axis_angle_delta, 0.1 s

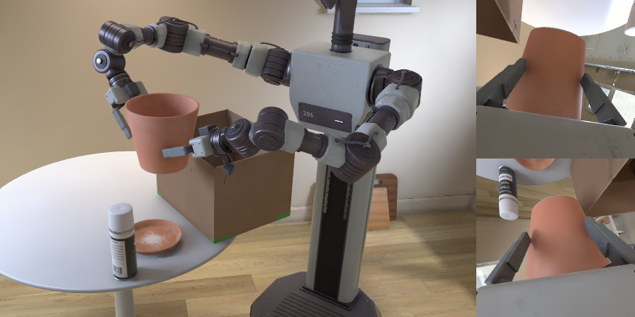R 534 -374 352, 11 68 -72, -99 15 -1, 104. L 554 -216 343, -8 -92 -39, 99 -10 4, 104. Camera 1520 605 905, -75 -50 -42, -56 83 3

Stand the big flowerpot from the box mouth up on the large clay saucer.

right position: 1.0 0.2 -2.0; rotation: -0.88 0.02 0.48 1.6
left position: 0.4 -2.8 -1.8; rotation: 0.88 -0.18 -0.44 1.2
